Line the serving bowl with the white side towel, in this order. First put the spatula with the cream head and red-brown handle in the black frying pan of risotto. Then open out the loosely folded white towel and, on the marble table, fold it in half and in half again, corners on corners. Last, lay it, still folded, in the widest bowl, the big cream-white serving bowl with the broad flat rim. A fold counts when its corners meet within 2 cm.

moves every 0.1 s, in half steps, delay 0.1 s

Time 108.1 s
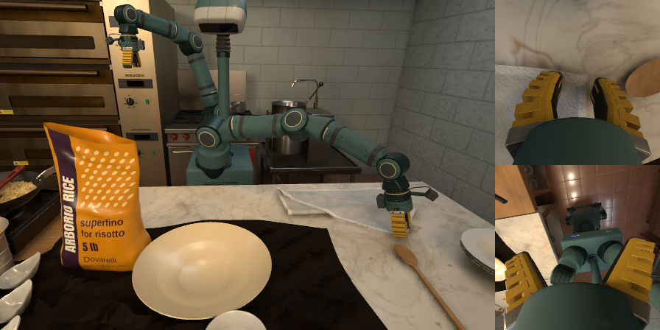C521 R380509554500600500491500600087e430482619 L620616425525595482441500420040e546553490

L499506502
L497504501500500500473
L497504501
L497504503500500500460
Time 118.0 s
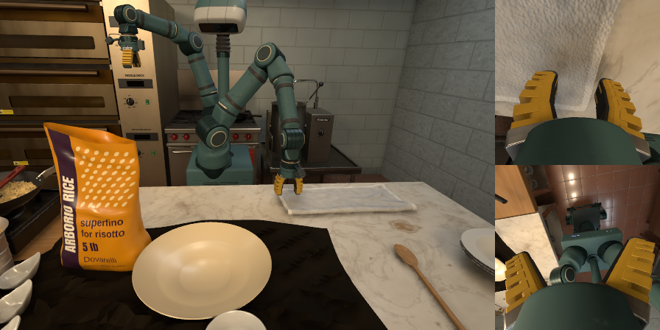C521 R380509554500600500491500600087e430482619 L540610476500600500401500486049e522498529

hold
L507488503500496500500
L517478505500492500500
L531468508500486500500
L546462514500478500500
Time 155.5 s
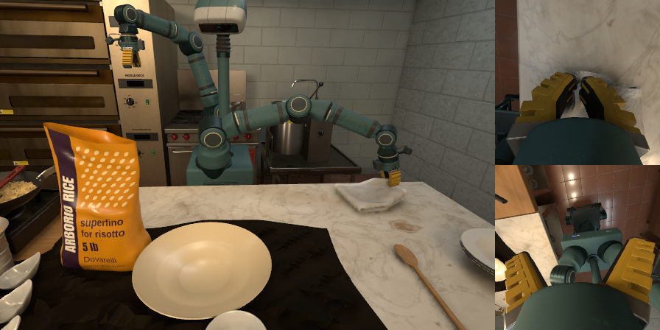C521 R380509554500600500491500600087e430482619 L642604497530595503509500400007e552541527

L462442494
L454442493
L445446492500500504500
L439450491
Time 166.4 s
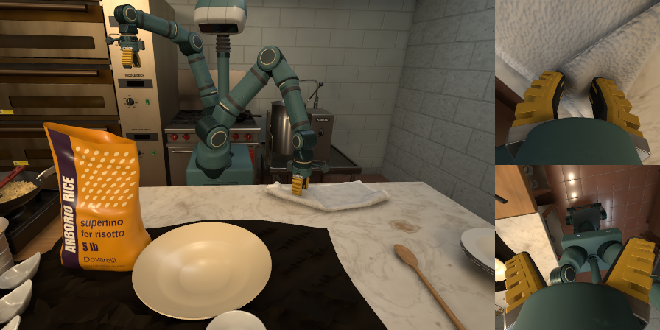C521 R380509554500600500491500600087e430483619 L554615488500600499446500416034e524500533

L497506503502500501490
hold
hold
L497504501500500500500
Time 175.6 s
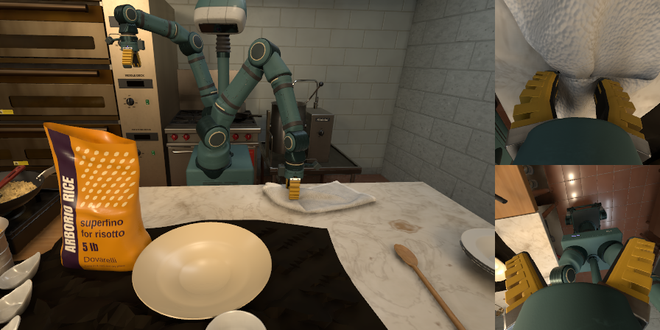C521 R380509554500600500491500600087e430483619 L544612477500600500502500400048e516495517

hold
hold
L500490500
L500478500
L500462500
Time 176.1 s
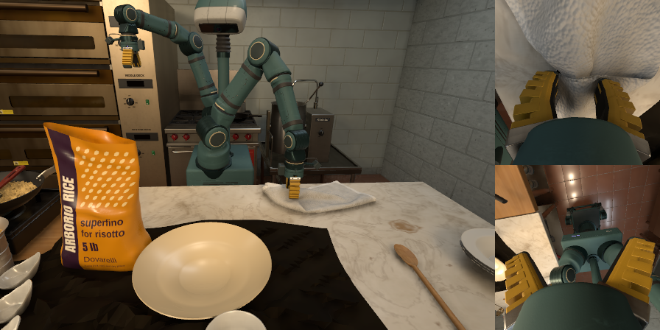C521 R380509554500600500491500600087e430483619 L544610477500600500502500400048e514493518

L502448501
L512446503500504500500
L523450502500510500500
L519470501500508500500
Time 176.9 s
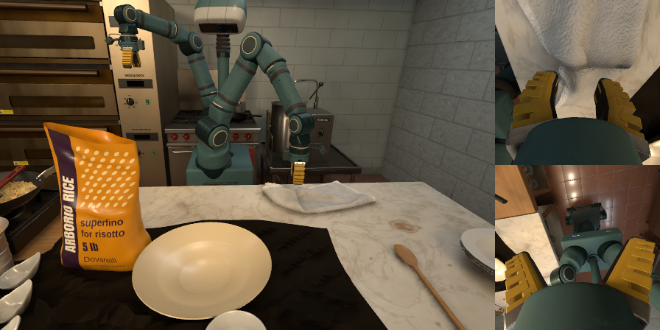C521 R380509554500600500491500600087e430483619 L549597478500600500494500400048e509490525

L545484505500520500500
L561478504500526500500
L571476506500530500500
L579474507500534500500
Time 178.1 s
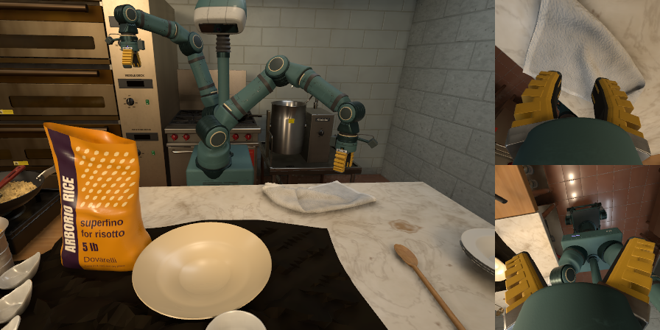C521 R380509554500600500491500600087e430483619 L595588482500600500429500430041e535512537

L565500504500534500500
L565500504500534500500
L565502504501532498500
L559502504501528498500
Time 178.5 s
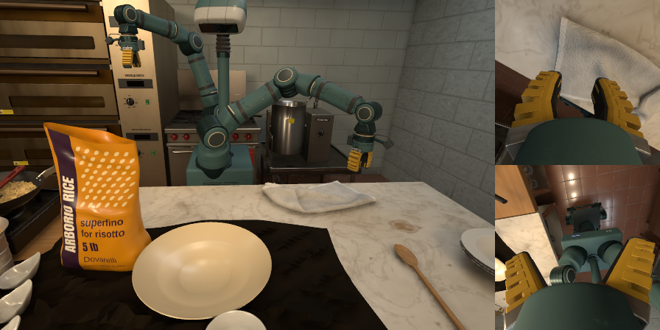C521 R380509554500600500491500600087e430483619 L608588483500600500415500447041e543522535

L544500502500522500500
L525500501498514499500
L512500503
L504498500501502498500
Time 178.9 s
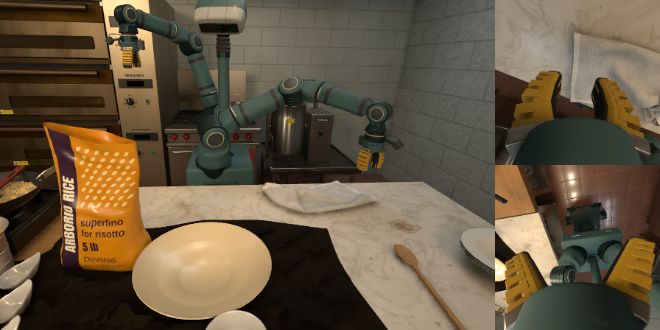C521 R380509554500600500491500600087e430483619 L614588484499600499409499458041e546528532

hold
hold
L489512513500498500500
L475526527
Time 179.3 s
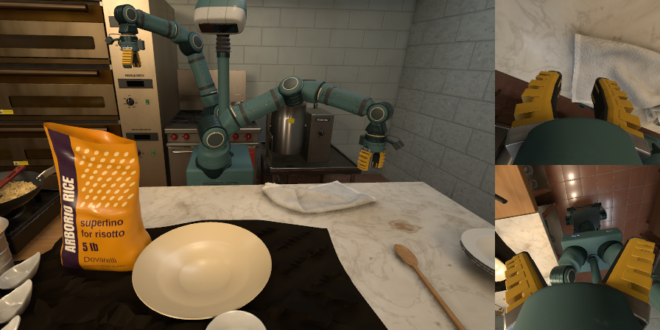C521 R380509554500600500491500600087e430483619 L613589485500600500409500457041e546527533

L460538542500496500500
L452550552500494500500
L455562549
L466566536500498500500
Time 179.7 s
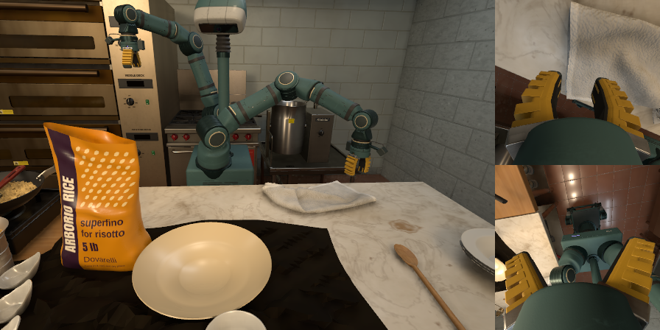C521 R380509554500600500491500600087e430483619 L603601495500600500411500455041e542523545

L482568519500498500500
L493564506
L500550500e516530504
L500536500
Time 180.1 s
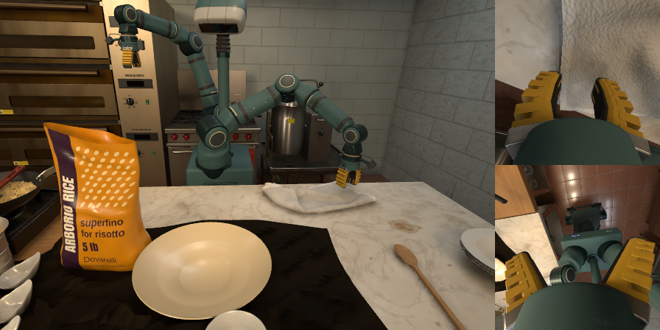C521 R380509554500600500491500600087e430483619 L602614497500600500411500454041e544528547

L500524500
L500514500500500500486
L499508502
L499506502500500500490
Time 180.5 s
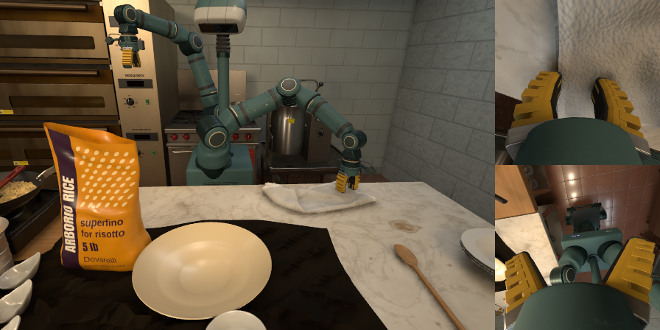C521 R380509554500600500491500600087e430483619 L602616497500600500411500454041e545530547

L499506504500500500490
L499506504500500500490
L499508504500500500490
L499508504502500501490
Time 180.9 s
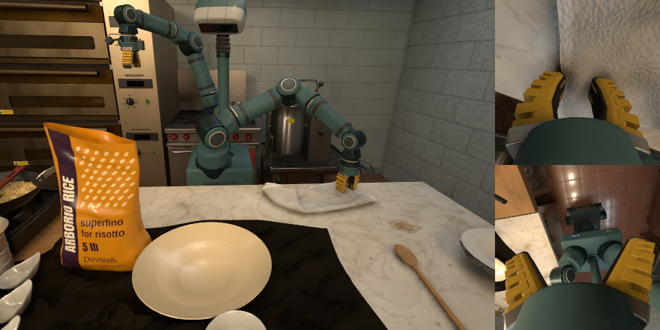C521 R380509554500600500491500600087e430483619 L602616497500600499411500454033e545530548

L500508504502500501490
hold
L499508504500500500490
L499508502501500498490
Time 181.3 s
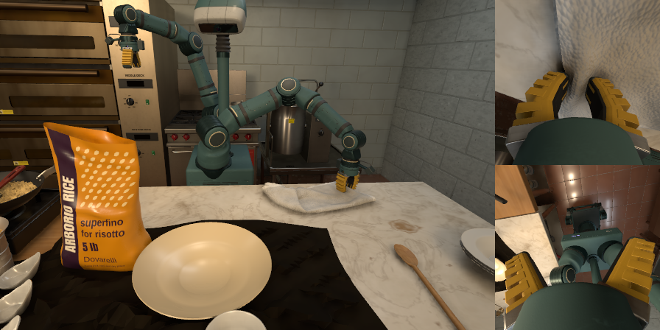C521 R380509554500600500491500600087e430483619 L601616497500600499411500454025e545530548

L499506502503500499490
L501506503502500501490
L506500502
L513492501500502500500
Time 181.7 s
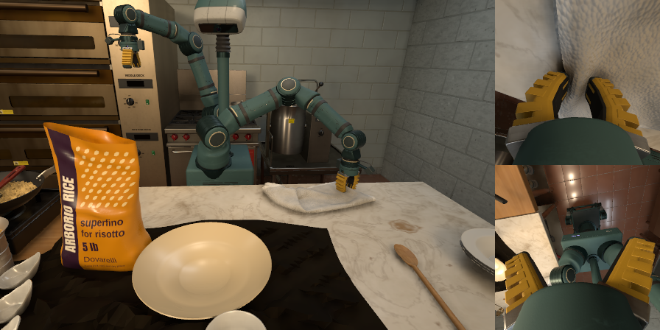C521 R380509554500600500491500600087e430483619 L602616498500600500411500454025e545530548

L528482494500506500500
L542476486500510500500
L554480478500516500491
L563488471501520498482
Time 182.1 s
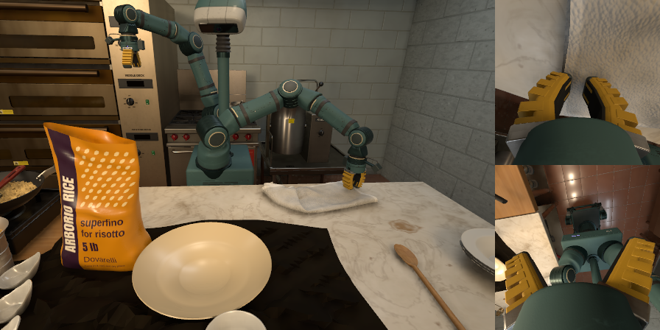C521 R380509554500600500491500600087e430483619 L612611494500600500407500463018e548534544

L551496475499518497500
L522500487
hold
hold
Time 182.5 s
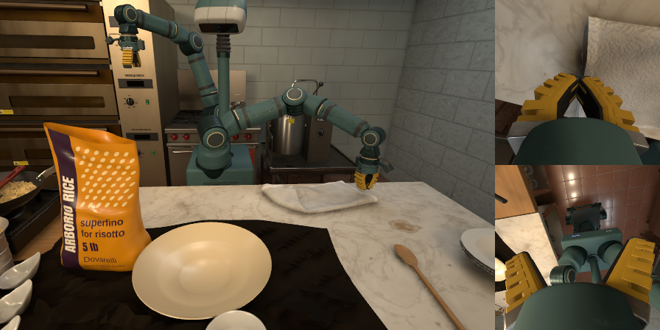C521 R380509554500600500491500600087e430483619 L617611492501600499405500469000e550539539

hold
L493496502500498500540
L483488504500496500540
L471482508502494501540
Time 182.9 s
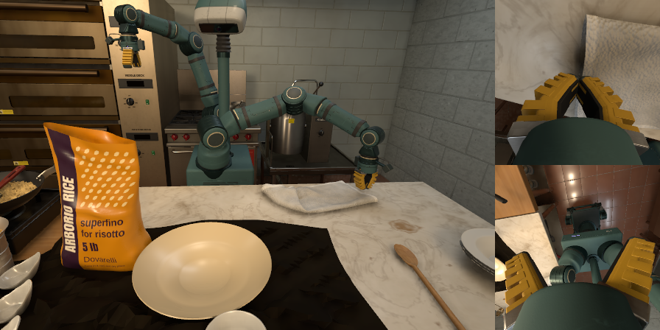C521 R380509554500600500491500600087e430483619 L614610493501600499406501467018e549536540

L465480508502492501540
L462488509499494502500
L460500510499496502500
L464516510
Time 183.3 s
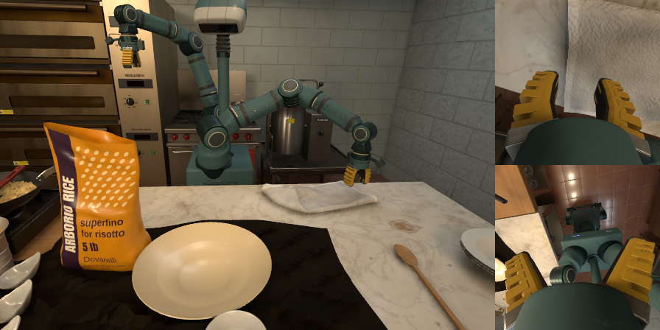C521 R380509554500600500491500600087e430483619 L607608494500600500407500463048e546529545

L469526507
L481532503
L493530502
L498524499
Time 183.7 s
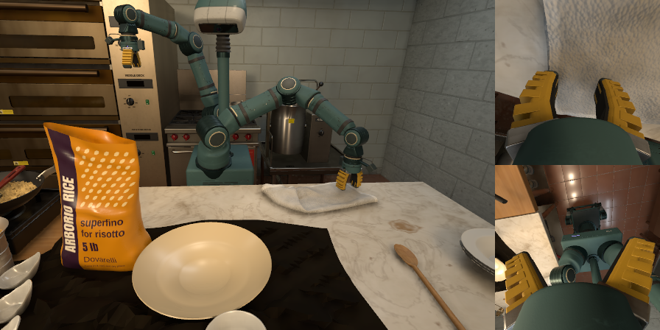C521 R380509554500600500491500600087e430483619 L602614495500600500407500463048e545530546

L500518500500500500483
L499510502
L499506502500500500490
L499506504500500500490
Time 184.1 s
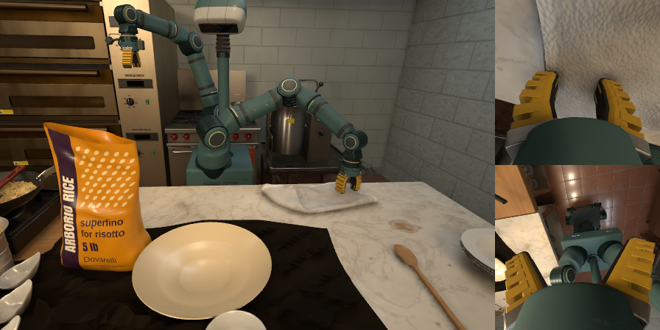C521 R380509554500600500491500600087e430483619 L602616495500600500407500463048e546531546

L499508504500500500490
hold
L498508506
L500508504502500501490
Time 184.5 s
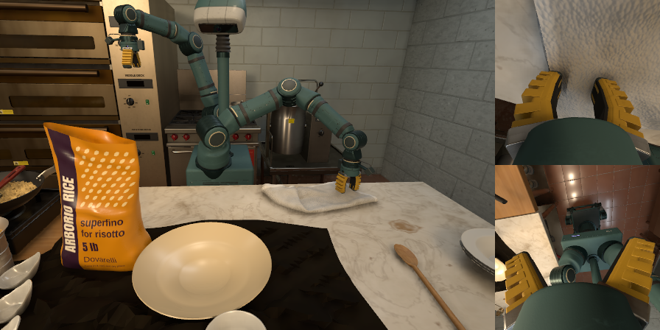C521 R380509554500600500491500600087e430483619 L602616496501600499407500463038e545530547

L501508503502500501490
L499508502500500500490
L499508502500500500490
L500508500502500501490
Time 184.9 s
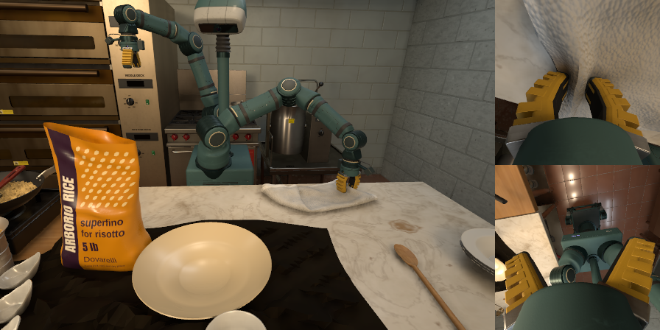C521 R380509554500600500491500600087e430483619 L602616496501600500407500463021e545530547

L500508500502500501490
L502508501500500500491
L501508503500500500491
L499506502500500500494
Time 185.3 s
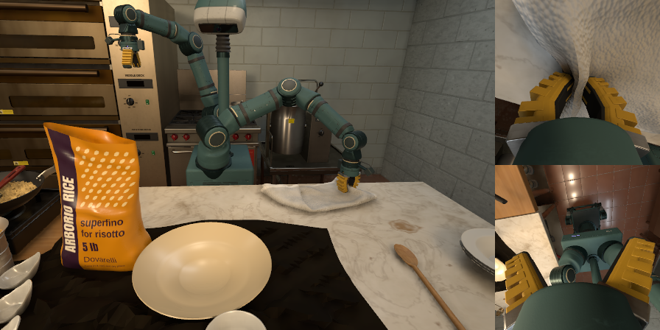C521 R380509554500600500491500600087e430483619 L602616496500600500407500463009e546530547

L500506500500500500495
hold
L504504501
L508498501
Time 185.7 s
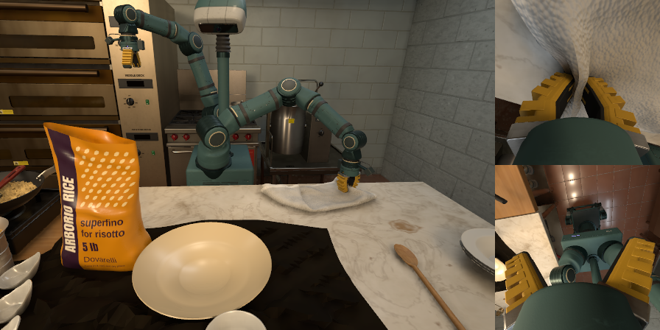C521 R380509554500600500491500600087e430483619 L602616496500600500407500463008e546530547

L518490498501502503490
L528484494501506503500
L539482487500508500500
L549486480501510498500
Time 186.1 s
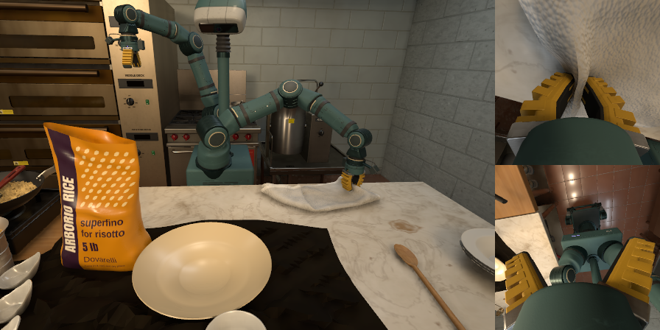C521 R380509554500600500491500600087e430483619 L609613494499600500406499467006e547533544

L555492474500514500500
L559496469498516499500
L561500470500516496500
L560500472499514491500
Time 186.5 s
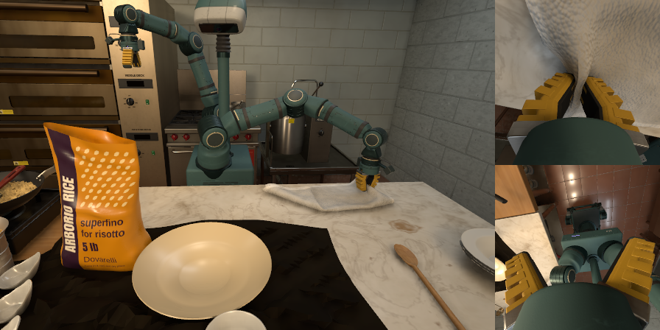C521 R380509554500600500491500600087e430483619 L622612488501600500402501478005e552543534

L560502474498514489500
L556502477497514486500
L546502481497512486500
L533500487498508489500
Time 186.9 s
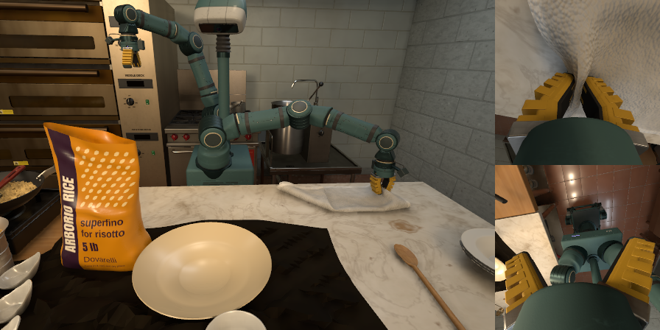C521 R380509554500600500491500600087e430483619 L633612484509600497401509487005e555551525

L517500494
hold
L502502501501502498500
L500500500
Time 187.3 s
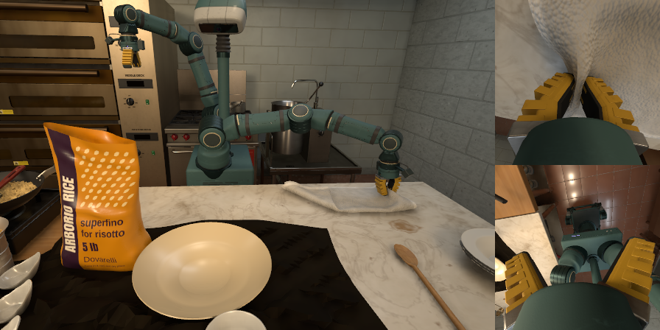C521 R380509554500600500491500600087e430483619 L635612483511599497401511488005e555553523

hold
L500500500500500500536
hold
hold
hold
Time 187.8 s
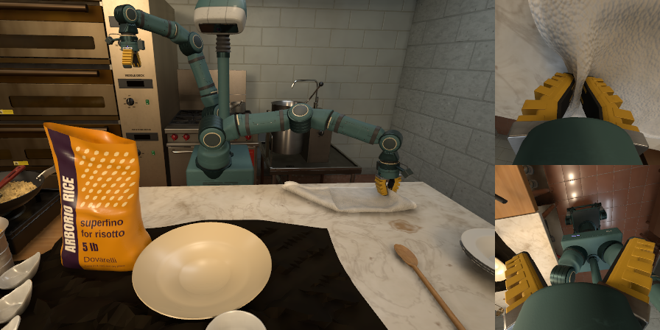C521 R380509554500600500491500600087e430483619 L635612483511599497401511488015e555553523

hold
hold
L502500501498500499500
L508496501498500495500
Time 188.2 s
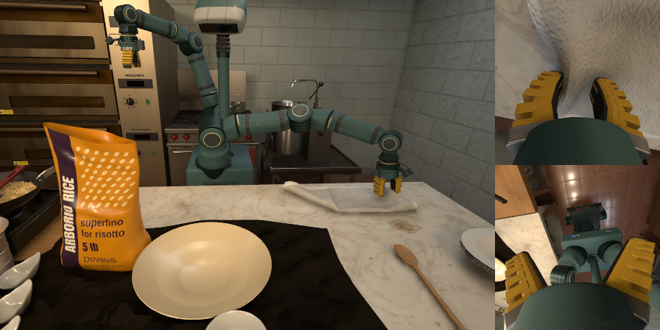C521 R380509554500600500491500600087e430483619 L635612483511599497401511488038e555553523

L517492500497500490500
L530484501496500483500
L540476503494500476500
L540464503494498476500
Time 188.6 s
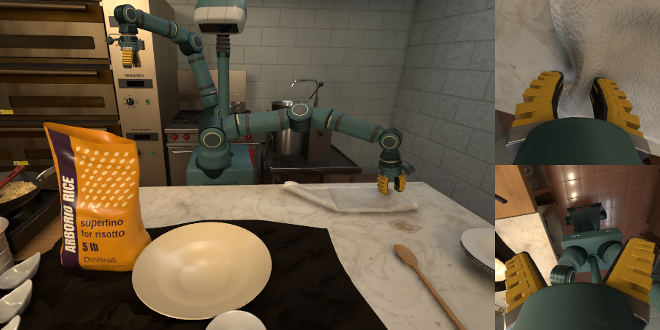C521 R380509554500600500491500600087e430483619 L642608484525596493404524487038e555551524

L532452502495496481500
L512438503494492487500
L489436502496486499500
L469450503497480507500
